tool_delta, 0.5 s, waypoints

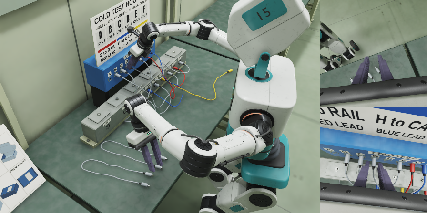R -131 869 1246, -38 89 26, 56 0 83, 27. L -3 903 656, 26 93 -27, -72 0 -69, 27. Base. Camera 1103, 1 68 73, 100 -1 0

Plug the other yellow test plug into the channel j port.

R459535430496499507504 L500500500 B500500500
